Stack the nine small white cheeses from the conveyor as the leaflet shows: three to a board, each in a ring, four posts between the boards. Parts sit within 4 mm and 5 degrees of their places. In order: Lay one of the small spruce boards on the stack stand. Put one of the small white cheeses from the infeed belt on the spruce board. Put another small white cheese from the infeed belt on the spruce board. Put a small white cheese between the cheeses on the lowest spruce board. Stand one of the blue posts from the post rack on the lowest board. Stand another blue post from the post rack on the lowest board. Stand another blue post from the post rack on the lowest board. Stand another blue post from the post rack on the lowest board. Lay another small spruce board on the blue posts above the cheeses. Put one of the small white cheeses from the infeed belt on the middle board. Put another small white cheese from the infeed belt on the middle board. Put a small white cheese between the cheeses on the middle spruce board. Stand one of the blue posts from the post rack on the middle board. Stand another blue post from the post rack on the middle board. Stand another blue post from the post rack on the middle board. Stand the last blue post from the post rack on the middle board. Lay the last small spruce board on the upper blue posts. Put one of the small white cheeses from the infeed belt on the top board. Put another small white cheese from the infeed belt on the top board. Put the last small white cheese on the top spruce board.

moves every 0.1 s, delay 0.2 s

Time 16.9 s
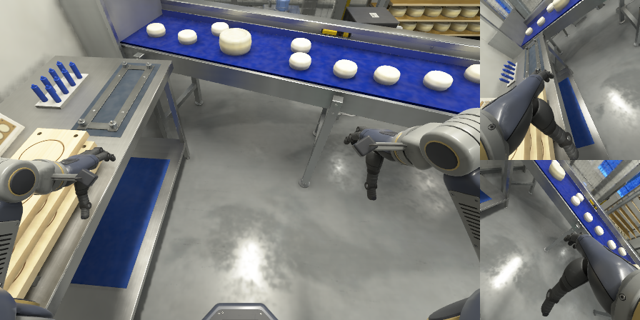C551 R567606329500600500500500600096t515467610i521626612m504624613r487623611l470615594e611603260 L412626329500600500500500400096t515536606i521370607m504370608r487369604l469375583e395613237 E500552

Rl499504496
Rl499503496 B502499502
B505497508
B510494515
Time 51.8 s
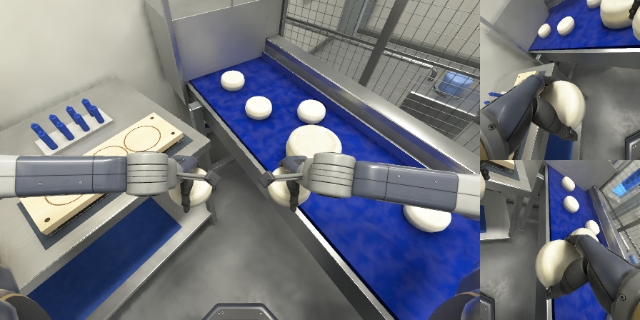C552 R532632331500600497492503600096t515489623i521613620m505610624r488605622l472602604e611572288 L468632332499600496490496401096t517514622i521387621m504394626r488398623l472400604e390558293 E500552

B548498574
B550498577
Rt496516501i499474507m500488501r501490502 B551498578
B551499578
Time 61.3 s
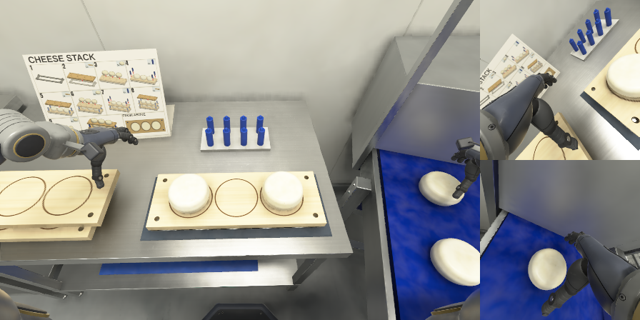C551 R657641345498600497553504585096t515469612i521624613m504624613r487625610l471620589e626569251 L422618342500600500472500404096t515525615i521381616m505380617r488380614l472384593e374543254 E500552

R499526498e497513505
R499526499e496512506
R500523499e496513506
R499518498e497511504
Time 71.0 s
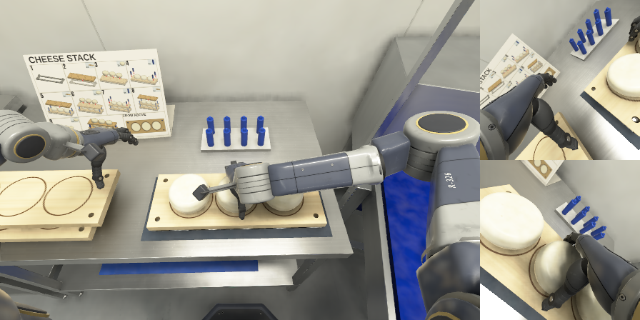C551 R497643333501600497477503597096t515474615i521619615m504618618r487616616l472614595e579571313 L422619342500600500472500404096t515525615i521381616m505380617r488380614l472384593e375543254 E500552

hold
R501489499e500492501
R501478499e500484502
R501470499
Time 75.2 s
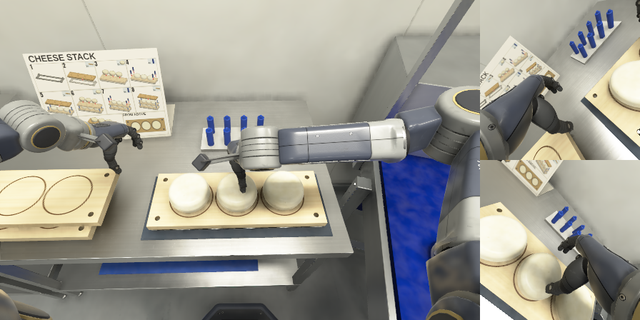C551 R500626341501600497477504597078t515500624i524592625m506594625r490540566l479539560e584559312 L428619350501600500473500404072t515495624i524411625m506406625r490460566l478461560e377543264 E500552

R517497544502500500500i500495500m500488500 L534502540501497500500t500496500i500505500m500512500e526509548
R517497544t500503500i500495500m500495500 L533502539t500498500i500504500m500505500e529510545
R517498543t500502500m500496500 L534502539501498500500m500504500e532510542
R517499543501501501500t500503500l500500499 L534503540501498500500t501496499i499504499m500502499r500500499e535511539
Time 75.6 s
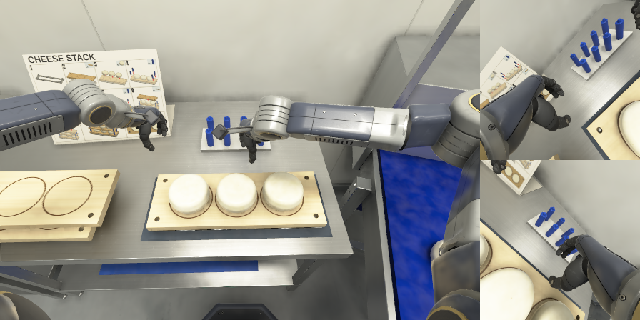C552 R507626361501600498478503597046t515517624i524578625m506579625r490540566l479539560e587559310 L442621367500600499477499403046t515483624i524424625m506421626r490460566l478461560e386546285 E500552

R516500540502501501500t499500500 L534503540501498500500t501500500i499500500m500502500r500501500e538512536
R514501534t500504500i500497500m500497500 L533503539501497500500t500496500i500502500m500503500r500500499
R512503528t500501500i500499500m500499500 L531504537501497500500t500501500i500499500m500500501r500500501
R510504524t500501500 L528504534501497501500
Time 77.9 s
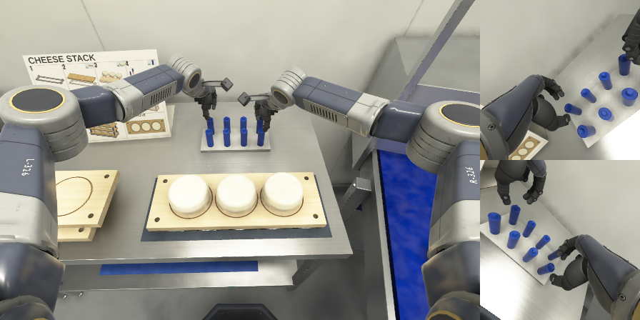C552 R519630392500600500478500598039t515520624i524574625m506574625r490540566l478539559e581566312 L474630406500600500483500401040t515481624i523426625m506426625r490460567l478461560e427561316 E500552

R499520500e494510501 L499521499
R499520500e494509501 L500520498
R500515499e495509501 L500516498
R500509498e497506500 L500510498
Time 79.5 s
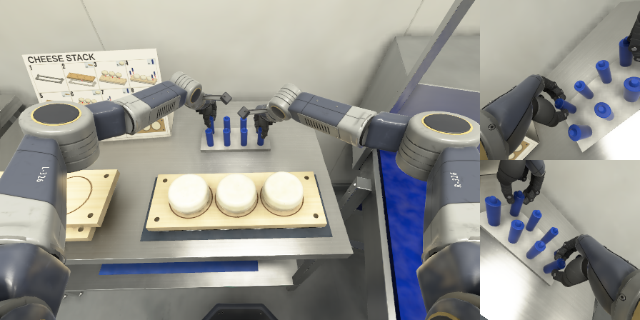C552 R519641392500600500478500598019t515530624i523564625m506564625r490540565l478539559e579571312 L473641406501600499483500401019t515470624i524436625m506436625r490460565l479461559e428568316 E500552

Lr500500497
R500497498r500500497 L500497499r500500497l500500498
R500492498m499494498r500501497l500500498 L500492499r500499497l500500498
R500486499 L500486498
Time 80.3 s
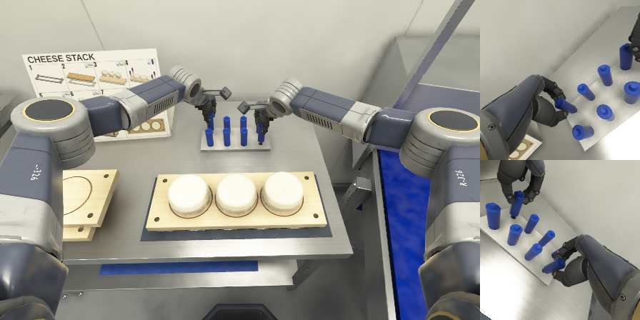C552 R519636392500600500479500598017t515531624i524563625m506563625r490541558l479540553e580568312 L473636406501600500483500401017t515469624i523437625m507437625r490459558l479461552e427565315 E500552

Rr499501499l500501499
hold
Lr500498499l500499500
hold
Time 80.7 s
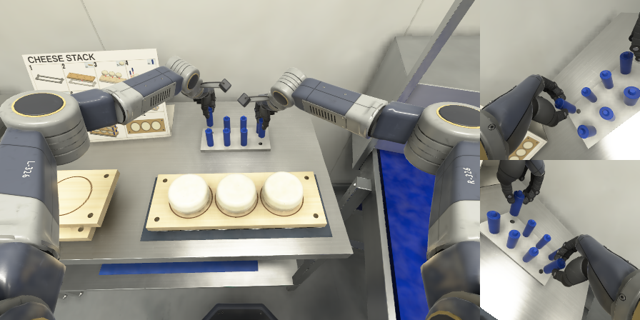C552 R519631392500600500479500598017t515531624i524563625m506562625r490541557l478541551e581566312 L473631406501600500483500401017t515469624i523437625m507437625r490459557l478459551e426563315 E500552

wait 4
R506497490e510496496 L499490496e500492499
R513494481e520493491 L497479491
R522491471501500501500e532493484 L491472480
R527490463e538493478 L485473468
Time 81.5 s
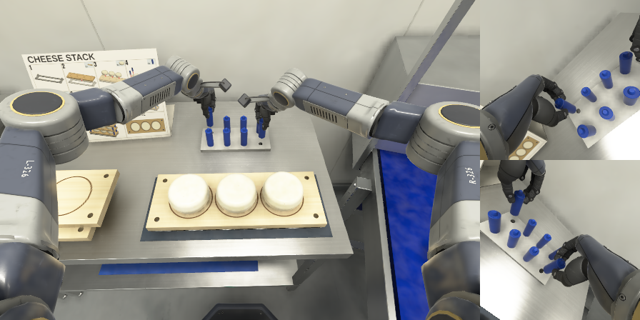C552 R520631391500600500478500598017t515531624i524563625m506562625r490542556l478542551e583565311 L473629406501600499483500401017t515469624i523437625m507437625r490457556l478458551e426561315 E500552

R529490459e537493475 L480480459
R528490459e537491471 L478487456500500499500
R529492459500500501500e535493468 L478494455
R529492460 L478497454500500499500
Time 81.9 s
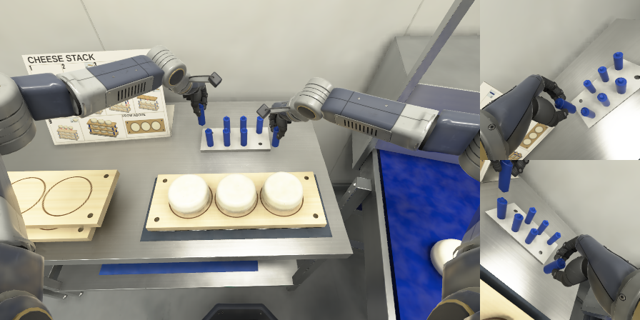C552 R530627376499600501478498598017t515531624i524563625m506562625r490542556l478542551e599562302 L467619394500600500483500401017t515469624i523437625m507437625r490457556l478458551e411550309 E500552

R527493463500500500500 L478498454
R524495467500499500500 L477500454500501499500
R521498472e518496471 L477502455e467509465
R516501476500500500500e513497477 L479503457
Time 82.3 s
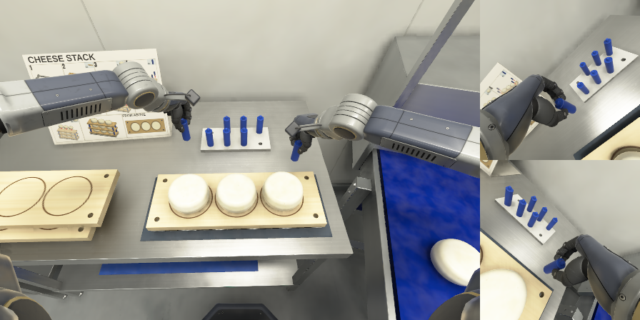C552 R543624359498600502479497598017t515531624i524563625m506562625r490542556l478542551e613559286 L457617374502600501484501401017t515469624i523437625m507437625r490457556l478458551e396543296 E500552

R509507485e507502488 L482505462
R504510494 L485507468
R502507499 L487511475500501500500
L490514480
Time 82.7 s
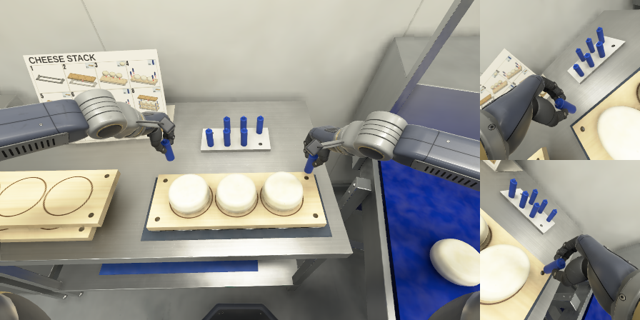C551 R550625350498600503478497598017t515531624i524563625m506562625r490542556l478542551e620559276 L448619356503600501483502402017t515469624i523437625m507437625r490457556l478458551e383545281 E500552

L495515487
L498513494
L500507498
R500499499
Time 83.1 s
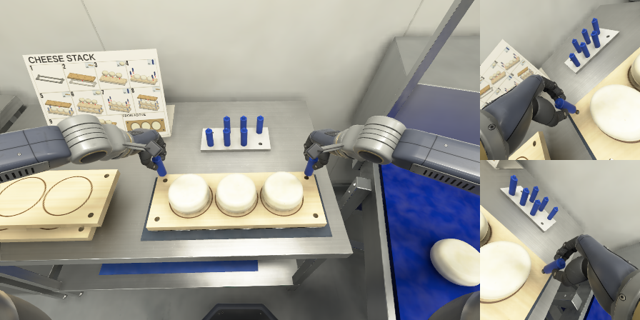C551 R551627349498600503478497598017t515531624i524563625m506562625r490542556l478542551e620560276 L444625347503600502482502402017t515469624i523437625m507437625r490457556l478458551e379549273 E500552

hold
hold
hold
hold
hold
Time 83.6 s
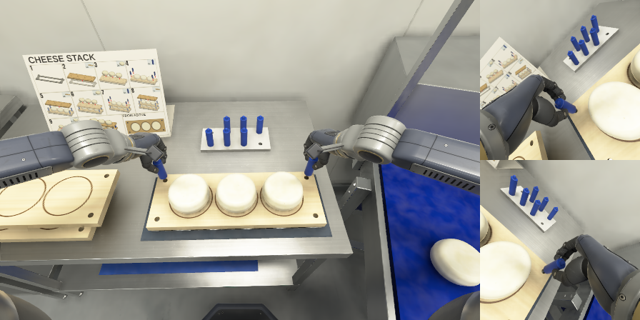C551 R551627349498600503478497598017t515531624i524563625m506562625r490542556l478542551e620560276 L443627347503600501482502402017t515469624i523437625m507437625r490457556l478458551e379551274 E500552

L500500500
hold
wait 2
R500505499 L499504499
R500510499 L499509500
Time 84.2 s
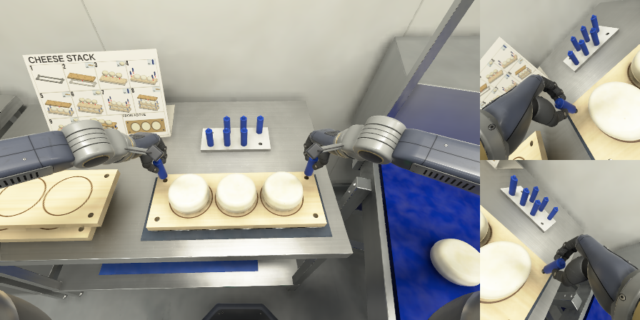C551 R551627349498600503478497598017t515531624i524563625m506562625r490542556l478542551e620560276 L443627347503600501482502402017t515469624i523437625m507437625r490457556l478458551e379551274 E500552

R500511499 L500509500
R500509499 L500508499
R500508499 L500508499
R500506499 L500506499e501503503
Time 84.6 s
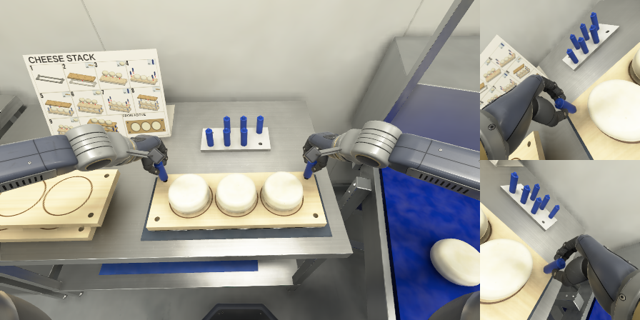C551 R551630349498600502478497598017t515531624i524563625m506562625r490542556l478542551e620563276 L443630348503600501482502402017t515469624i523437625m507437625r490457556l478458551e378553274 E500552

R500503499 L501503499
R500501499
Rt500512497i499493498m500495499r500501500
hold
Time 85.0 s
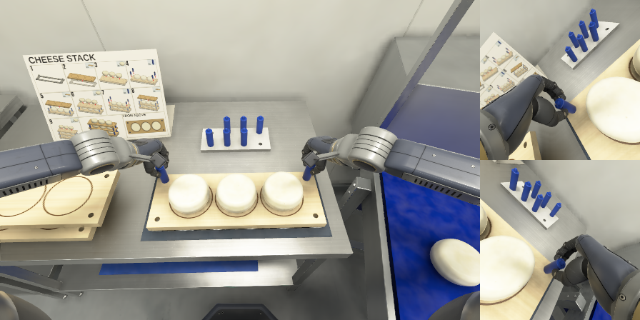C551 R551633350498600503478497598017t515531624i524563625m506562625r490542556l478542551e620565276 L443633348503600501482502402017t515469624i523437625m507437625r490457556l478458551e379555275 E500552

Rt500509498i499494499m500496499 Lt502491498i499505499m499505499
Rt500503499i500498499m500499499 Lt501497499i500502499m500502499
Rt501499500i500501500m500501500r500499500 Lt500501500i500499500m500499500
Rt501498500i500503500m500502500 Lt500502500i500498500m501497500
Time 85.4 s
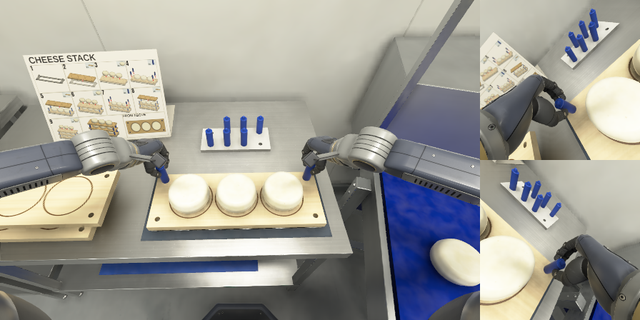C551 R551633350498600503478497598017t514531624i524563625m506562625r490543556l478542551e620565276 L443633348503600501482502402017t515469624i523437625m506437625r490457556l478458551e379555275 E500552

Rt500497500i500504500m500503500 Lt500503500i500496500m500496500
Rt500496500i500505500m500504500 Lt500504500i500496500m500496500
Rt500495500i500505500m500506500r500500503l501498502 Lt500505500i500496500m500495500r500502503l501502504
Rr500499504l501498505 Li500497500r500501503l500501503
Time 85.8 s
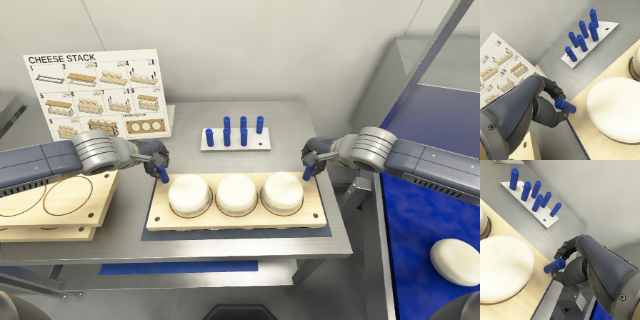C551 R551633350498600502478497598022t515528624i524565625m506565625r490542556l478542551e619565276 L443633348503600501482502402022t515472624i523434625m507435625r490457556l478458551e379555275 E500552

Rr500499507l500499504 Lr500502506l501502506
Rl500499503 Lr500501504l500500503
R500498499r500500504l500500503 L500498499t500501500i500499500r500500502l500500503
R500489499r500500502l500500503 L500490499r500500502l500500502
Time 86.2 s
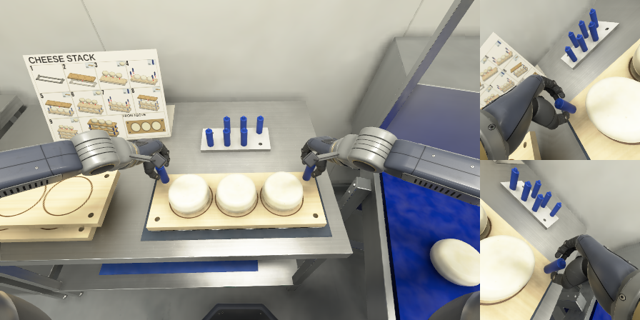C551 R551633350498600502478497598031t515524624i524570625m506570625r490541560l479540554e620565276 L443633348503600501482502402031t515476624i524430625m507430625r490458559l478460554e379555275 E500552

R499480501r500500502 L501481500r500500502
R494475510l501500502e495481513 L508475507
R488476521t500496500i500504500m500504500 L516475515t500504500i500496500m500496500r500500502l501500501
R481484533499500500500 L525484525500504500500e518490530
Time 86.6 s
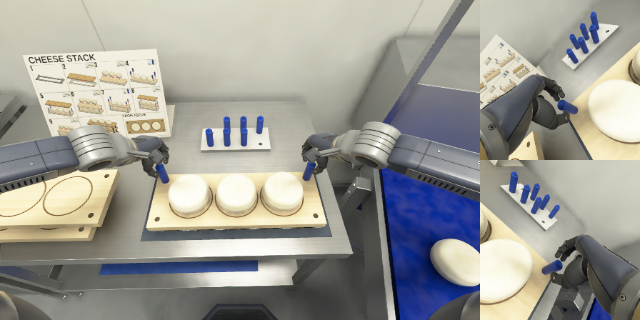C551 R550629350498600503478497598032t515523624i524570625m506571625r490540565l478539558e620563276 L444629348502600501482502402032t515477624i524429625m507430625r490459563l478460558e379552274 E500552

R477494541 L532494532500509500500e522496536
R476500543500501500500 L534500534500510501500r500501501
R476501542500501499500 L534501533500509501500
R476502541e465504534 L534501531500508500500
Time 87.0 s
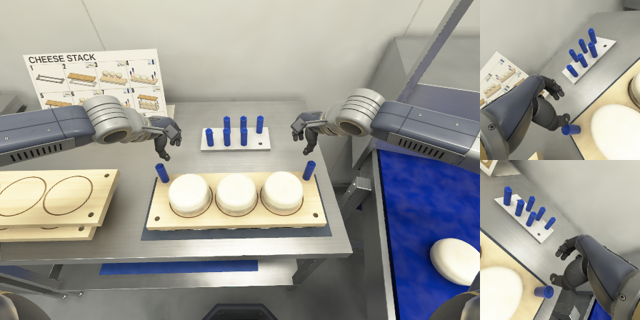C551 R543622364498600501478498598039t515520624i524574625m506574625r490540566l479539559e612558290 L454622358502600501475502403040t515480624i524426625m507426625r490459565l479460559e386548286 E500552

R476502541e462503532 L534501531501508500500
R476502542500501500500 L534502532501508500500e533511529
R477503541 L533503532500508501500
R479504537 L529504528500509501500
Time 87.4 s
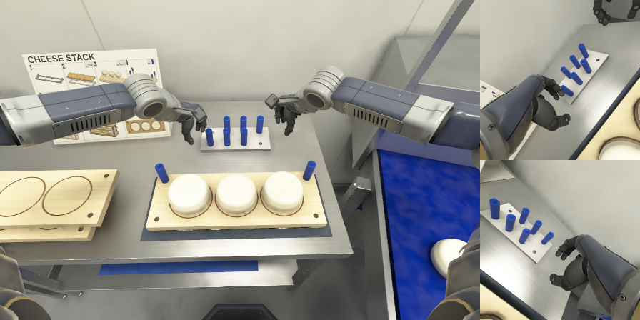C552 R532622383499600500479500598040t515520624i524574625m506574625r490540566l479539559e596559304 L469622373502600500463501407040t515481624i524425625m507426625r490460566l479460559e399552301 E500552

R481505533501501499500 L526505524501508500500
R484506528 L522505520501504500500
R488508521 L518506516
R493509513 L511508510501500500500
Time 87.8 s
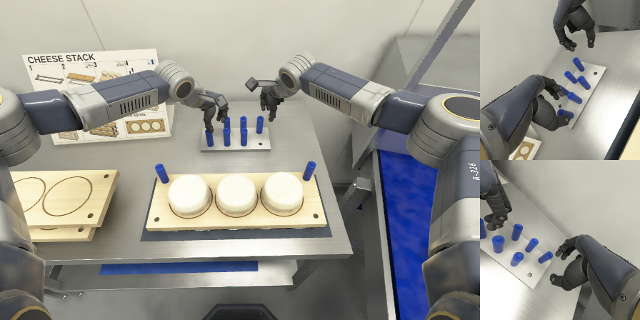C552 R522625400499600499480501598040t515520624i524574625m506575625r490540566l479539559e578563313 L483625386500600499451500413040t515481624i524425625m507426625r490460566l479460559e413558310 E500552

R497510506 L505509504
L501505500e506502503
R501501499
L500499498
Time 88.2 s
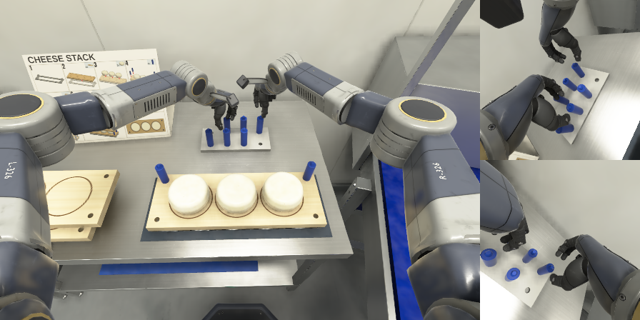C552 R518629407500600500480500598040t515520624i524574625m506575625r490540566l479539559e567567316 L488629392500600499450500413040t515481624i524425625m507426625r490460566l479460559e421562314 E500552

hold
R500500499 L500501499
R500507499 L500508499
R500514498500499500500 L501515499
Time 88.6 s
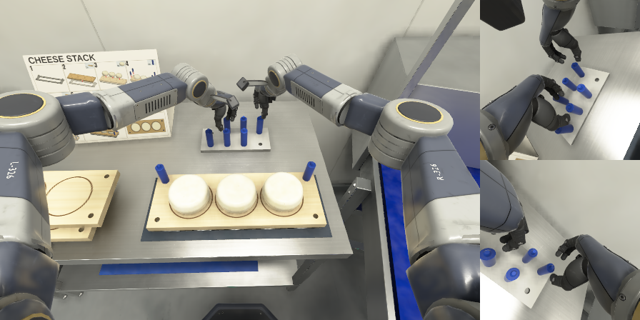C552 R518630407500600500480500598040t515520624i524574625m506575625r490540566l479539559e567568316 L488629392500600500450500413040t515481624i524425625m507426625r490460566l479460559e421562314 E500552

R500519498 L501519499
R500520499 L501520499
R500517498 L500518498
R500511498 L500513498
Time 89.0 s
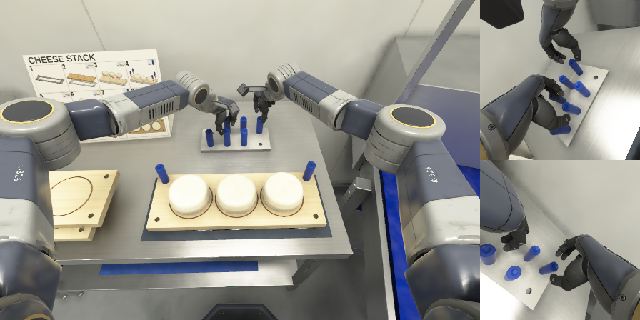C552 R518636407500600500480500598040t515520624i524574625m506575625r490540566l479539559e566571316 L489635392500600500450500413040t515481624i524425625m507426625r490460566l479460559e422566314 E500552

R500505498 L500506498
L500501499
hold
Rt500505500i500496500m500496500 Lt500496500i500503500m500504500
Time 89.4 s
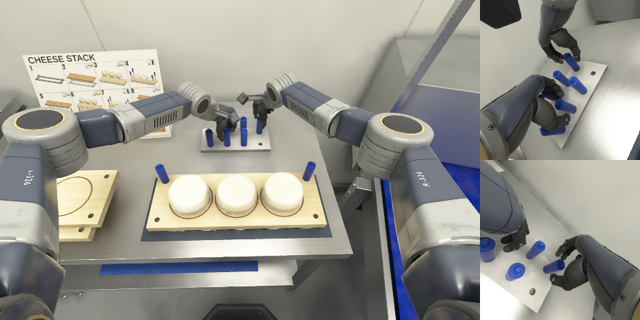C552 R518642407500600500480500598040t515520624i524574625m506575625r490540566l479539559e565574315 L489642392500600500450500413040t515481624i524425625m507426625r490460566l479460559e423570314 E500552

Rt500513500i500488500m500488500 Lt500488500i500511500m500511500
Rm500488500 Li500511500m500511500
Rt500505500i500494500m500495500 Lt500490500i500511500m500510500
Rt501504499i500498499m500498499 Lt500498500i500501500m499501500
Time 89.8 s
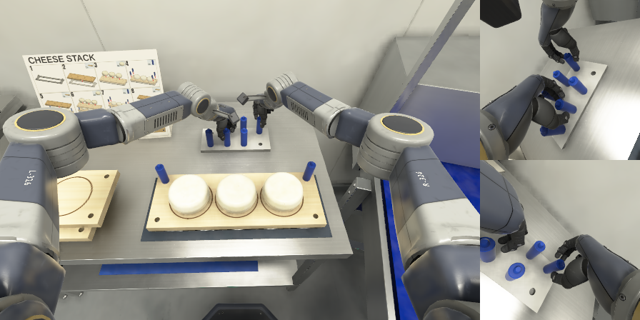C552 R518642407500600500480500598025t515527624i524567626m506567625r490540566l479539559e565574315 L489642392500600500450500413026t515474624i524432625m507433625r490460566l479460559e423570314 E500552

Rt501510497i499496498m500497498r500500497l500500498 Lt501494498i499501499m499502499r500500498l500500499
Rt502514496i499494498m500494498 Lt501488496i499503498m499504497r500500497l500500497
Rt501512496m500495498r500500497l501500497 Lt501488496i499505498m500505497r500500497
Rt501512496i499493498m500494498r500500497 Lt500489497i499507499m500507498r500500497l501500498
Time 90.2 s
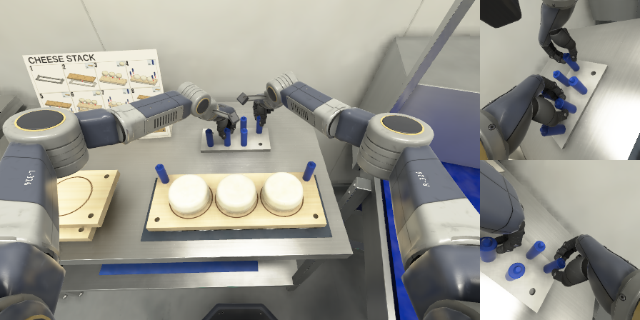C552 R518642407500600500480500598017t515531624i524564625m506564625r490541564l479539558e565574316 L489642392500600500450500413018t515469624i523436625m506436625r490460565l479460559e423570314 E500552

Rl501501498 Lr500500497l501499498
R500498498r500500497l500500498 L500498498i499507498r500500497l501499498
R500494498l500500498 L500493498r500500497l500500498
R500488498r500501497l500500498e499492502 L500488499t501488497r500499497l500500498e500492502
